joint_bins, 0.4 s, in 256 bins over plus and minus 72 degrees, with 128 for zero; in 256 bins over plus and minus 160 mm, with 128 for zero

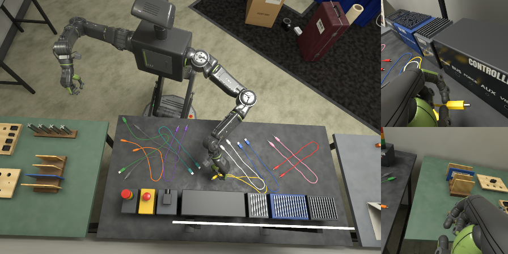R joints -46 74 66 129 91 -69 37, 360 -347 231, 4 38 -93, 100 -7 1, 4, tips 17 33 106, 18 61 108, 6 44 74, -10 40 66, -21 39 59. L joints 71 69 -81 95 41 -78 121, 536 490 90, 36 -6 -93, -15 -99 1, 0, tips 16 -39 105, 24 -52 108, 6 -45 63, -10 -43 56, -22 -42 51. Torso joints 411. Base. Camera 812 356 1258, -39 -7 -92, -30 95 6

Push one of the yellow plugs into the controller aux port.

128 128 128 128 128 128 128 11 128 128 128 128 128 128 128 128 128 128 128 128 128 128 128 128 106 128 113 128 97 165 0 128 128 128 128 128 128 128 128 128 128 128 128 128 128 128 128 128 128 128
